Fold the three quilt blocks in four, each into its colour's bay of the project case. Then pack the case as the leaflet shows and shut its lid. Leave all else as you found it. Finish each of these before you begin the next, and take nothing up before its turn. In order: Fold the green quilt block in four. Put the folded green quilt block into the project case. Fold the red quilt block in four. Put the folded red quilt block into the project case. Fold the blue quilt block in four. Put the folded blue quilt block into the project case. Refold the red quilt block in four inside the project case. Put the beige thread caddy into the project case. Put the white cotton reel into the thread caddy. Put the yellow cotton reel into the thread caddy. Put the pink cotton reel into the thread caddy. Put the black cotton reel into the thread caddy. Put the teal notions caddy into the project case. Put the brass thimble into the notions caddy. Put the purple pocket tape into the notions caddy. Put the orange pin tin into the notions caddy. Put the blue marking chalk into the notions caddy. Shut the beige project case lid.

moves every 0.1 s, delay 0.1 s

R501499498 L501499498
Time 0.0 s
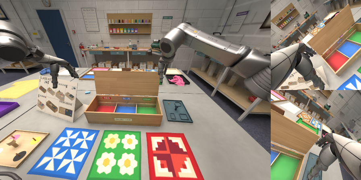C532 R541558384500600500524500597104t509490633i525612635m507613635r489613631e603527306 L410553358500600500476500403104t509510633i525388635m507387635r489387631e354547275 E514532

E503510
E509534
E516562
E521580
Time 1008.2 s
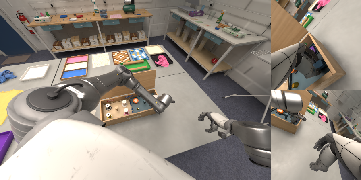C552 R607643293499600493501507600051t513517634i525585635m506585635r489543571e652535219 L544687352488598487524490403022t515469634i525432635m507431635r489453560e478593349 E530553

L498501499t498495499i500502500r500501503
Lt499491498i500503500m499503499
Lt499486497i499505499m499506498r500500501
Lt500489497m500505499r500500499
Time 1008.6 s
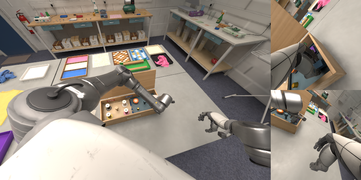C552 R607643293499600493501507600051t513517634i525585635m506585635r489543571e652535219 L544687352488598487524490403023t515470634i526432636m507431635r489454563e478593349 E530553

Lt500497499i500502499m500502499r500500499
Lt500501500i500499500m500499500
Lt500501500
Lt500501500i500498500m500499500
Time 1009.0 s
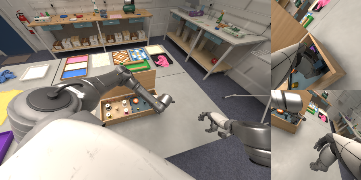C552 R607643293499600493501507600051t513517634i525585635m506585635r489543571e652535219 L544687352488598487524490403024t515470634i525431635m507430635r489454562e478593349 E530553

Lt500501500m500499500
Lt499503500i500496500m500497500
Li500495501
hold
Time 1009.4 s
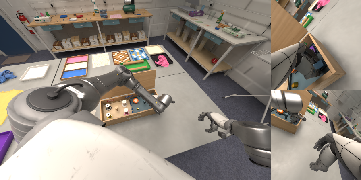C552 R607643293499600493501507600051t513517634i525585635m506585635r489543571e652535219 L544687351488598487524490403027t515472634i525429635m507428635r489454562e478594349 E530553

hold
Lt500499500m500499500r500501503
Lr500501505
Lm500499500r500501506
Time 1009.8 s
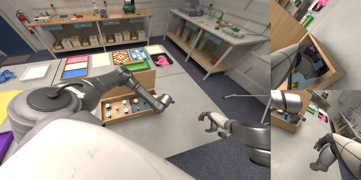C552 R607643293499600493501507600051t513517634i525585635m506585635r489543571e652535219 L544687351488598487524490403032t515474634i525426636m507426635r489455564e478594349 E530553

Lr500501505
hold
Lr500500502
Lr500500501
hold
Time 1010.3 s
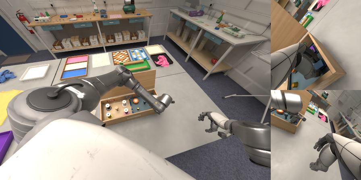C552 R607643293499600493501507600051t513517634i525585635m506585635r489543571e652535219 L544687351488598487524490403031t515473634i525426636m507426635r489456571e478594349 E530553

hold
L498493500
L498487500
L499481500
L499477499
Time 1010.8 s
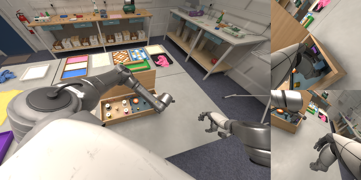C552 R607643293499600493501507600051t513517634i525585635m506585635r489543571e652535219 L543684351488598487524490403031t515473634i525426636m507426635r489456571e478592350 E530553

L499475500e499485508
L499475502e499484508
L498475501500500499500e498486507
L498475500501500499500e497487506
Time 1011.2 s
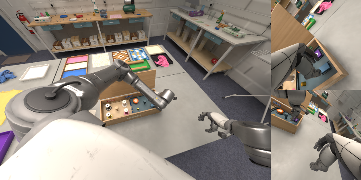C552 R607643293499600493501507600051t513517634i525585635m506585635r489543571e652535219 L544674352488598487524490403031t515473634i525426636m507426635r489456571e476587353 E530553

L498476500501500499500e497488506
L499476499501500498500e497488506
L498475499502500498500
L498474499501500498500
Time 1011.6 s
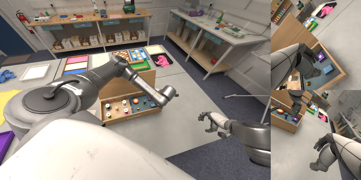C552 R607643293499600493501507600051t513517634i525585635m506585635r489543571e652535219 L544663352491599489524492403031t515473634i525426636m507426635r489456571e474581356 E530553

L498475499501500498500
L498476500501500498500
L499480500501500498500
L498485500501499499500
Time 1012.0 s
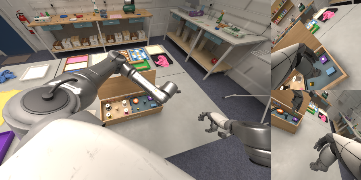C552 R607643293499600493501507600051t513517634i525585635m506585635r489543571e652535219 L544653352494599491523493403031t515473634i525426636m507426635r489456571e471577358 E530553

L498492499
hold
hold
L499499500
hold
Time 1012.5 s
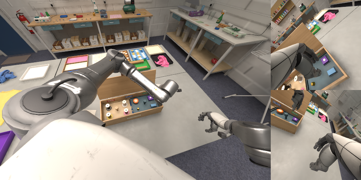C552 R608643293499600493501507600051t513517634i525585635m506585635r489543571e652535219 L543650352495600492524493403031t515473634i525426636m507426635r489456571e471575359 E530553

B499497506
B497491516
B495484528
B493478540
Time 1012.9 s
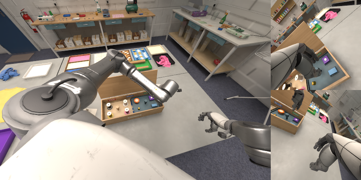C553 R608643293500600492501508600051t513517634i525585635m506585635r489543571e652535217 L544650352495600492524493403031t515473634i525426636m507426635r489456571e472575359 E530553

B491472550
B490467559
B489463566
B488460573
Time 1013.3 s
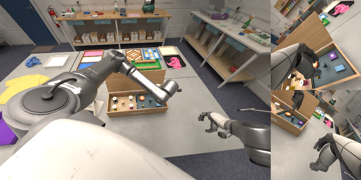C552 R608643293499600493501507600051t513517634i525585635m506585635r489543571e651535216 L544650352495600492524493403031t515473634i525426636m507426635r489456571e473575361 E530553

B488458577
B488456579
B487456578
B487457578
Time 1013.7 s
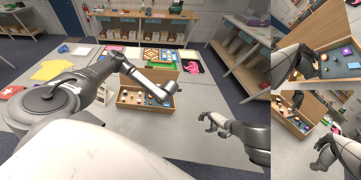C552 R608643293499600492501508600051t513517634i525585635m506585635r489543571e650535216 L544650352495600492524493403031t515473634i525426636m507426635r489456571e474575362 E530553

B488460573
B489463567
B490467560
B492471552
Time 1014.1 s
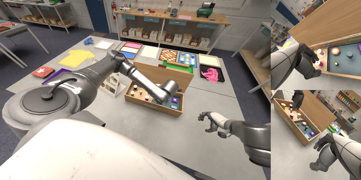C552 R607643293499600493501507600051t513517634i525585635m506585635r489543571e650535217 L543650352495600492524493403031t515473634i525426636m507426635r489456571e473575362 E530553

B493477542
B494483531
B496490519
hold
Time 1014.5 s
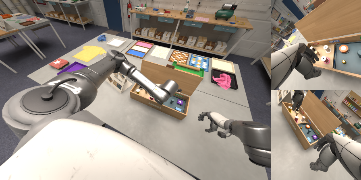C552 R607643293499600493501507600051t513517634i525585635m506585635r489543571e651535219 L543650352495600492524493403031t515473634i525426636m507426635r489456571e471575360 E530553

hold
hold
hold
hold
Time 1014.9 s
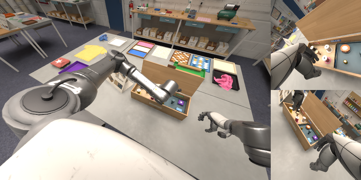C553 R607643293500600492501508600051t513517634i525585635m506585635r489543571e652535219 L543650352495600492524493403031t515473634i525426636m507426635r489456571e471575359 E530553

hold
hold
hold
hold
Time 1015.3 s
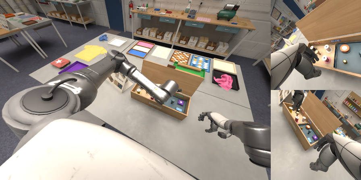C552 R607643293499600493501507600051t513517634i525585635m506585635r489543571e652535219 L543650352495600492524493403031t515473634i525426636m507426635r489456571e471575359 E530553

E497499
E479492
E450481
E419469
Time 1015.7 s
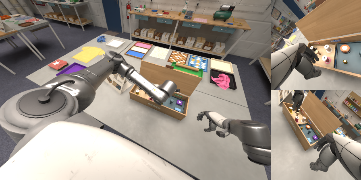C552 R605643297500600493497507600051t513517634i525585635m506585635r489543571e652535225 L538650353495600492528493404031t515473634i525426636m507426635r489456571e466575357 E527552

E402463
E406464
E431473
hold
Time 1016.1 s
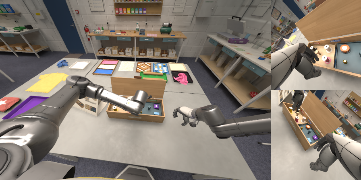C543 R573646329503600493460507591051t513517634i525585635m506585635r489543571e644538280 L490653356499600490562493422031t515473634i525426636m507426635r489456571e421578333 E505543

hold
hold
hold
hold
hold
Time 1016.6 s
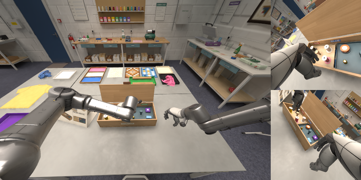C541 R563647335503600493452507587051t513517634i525585635m506585635r489543571e639539292 L479654354500600490569493428031t515473634i525426636m507426635r489456571e412579324 E500541

L499497500
L500489504500503499500t500503500i500497500m500497500
L501479510500505499500t499504500i500496500m500496500
L500470517500508499500
L500465522500510498500
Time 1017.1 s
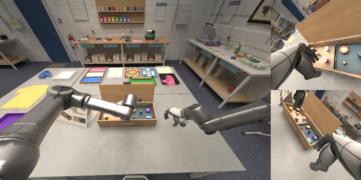C541 R563647335503600493452507587051t513517634i525585635m506585635r489543571e639539292 L479649357500600490566493425036t514475634i525423636m507423635r489456571e411576325 E500541

L500463524501510498500e493471504
L500465525501510498500e493472503
L500468526500510498500e495476502
L500470527500510498500e495478501
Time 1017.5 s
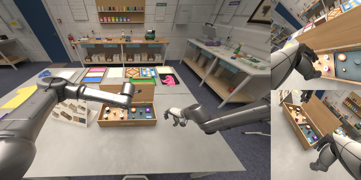C541 R563647335503600493452507587051t513517634i525585635m506585635r489543571e639539292 L480635367501600491554492416039t514477634i525422636m507422635r489456571e408564327 E500541

L500472528501510497500
L500475529501510497500
L500479530501510498500
L501482532501511498500
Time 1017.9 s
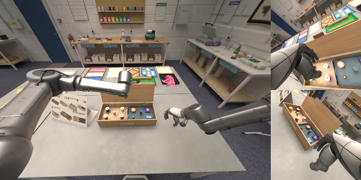C541 R563647335503600493452507587051t513517634i525585635m506585635r489543571e639539292 L480623380503599490540490409039t514477634i525422636m507422635r489456571e407556327 E500541

L501485535500511498500
L500487538500510499500e512492505
L501489541500510499500e519493508
L501489543500510499500
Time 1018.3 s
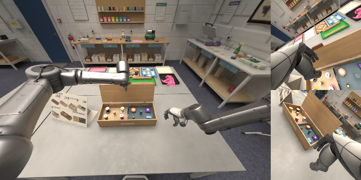C541 R564647335503600493452507587051t513517634i525585635m506585635r489543571e639539292 L481617395503599489525489404039t514477634i525422636m507422635r489456571e410552328 E500541

L501490543500511499500
L499493539500510500500
L499499532500508500500
L500505524501507499500
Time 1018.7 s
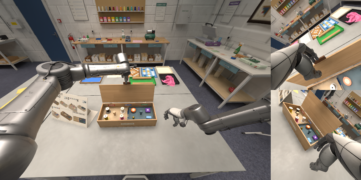C541 R563647335503600493452507587051t513517634i525585635m506585635r489543571e639539292 L482613413501599486510486401039t514477634i525422636m507422635r489456571e419551331 E500541

L499514515
L498521508501501500500
L498516503
hold
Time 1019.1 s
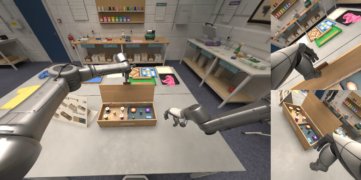C541 R563647334503600493452507587051t513517634i525585635m506585635r489543571e639539292 L481619422501599486503486401039t514477634i525422636m507422635r489456571e426555332 E500541

hold
hold
hold
hold
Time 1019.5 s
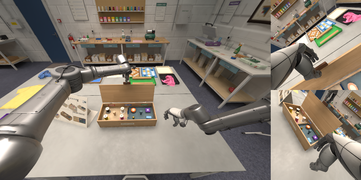C541 R563647334503600493452507587051t513517634i525585635m506585635r489543571e639539292 L482620422501599487503487401039t514477634i525422636m507422635r489456571e426556332 E500541

L499503498
L499506497
L498508496e504503501
L498510496
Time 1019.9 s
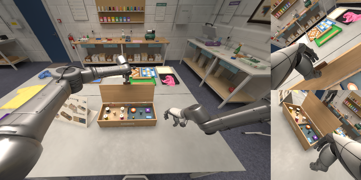C541 R563647335503600493452507587051t513517634i525585635m506585635r489543571e639539292 L482622422501599487503487401039t514477634i525422636m507422635r489456571e426557332 E500541

L499511496
L499511496
L499509497
L499506497
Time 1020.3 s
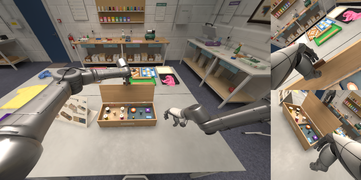C541 R563647335503600493452507587051t513517634i525585635m506585635r489543571e639539292 L482626421501599487503487401039t514477634i525422636m507422635r489456571e426559332 E500541

L499503497
hold
hold
hold
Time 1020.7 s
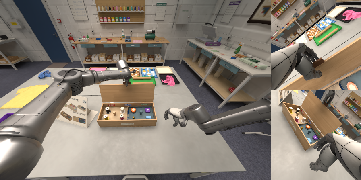C541 R563647335503600493452507587051t513517634i525585635m506585635r489543571e639539292 L482628420501599487503487401039t514477634i525422636m507422635r489456571e426560332 E500541

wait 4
Lt501495500i500505500m500503500
Lt501491500i500509500m500507500
Lt502489500i500511499m500510500
Lt501495500i500507499m500511500
L498499498t501496500i500506500m500505500
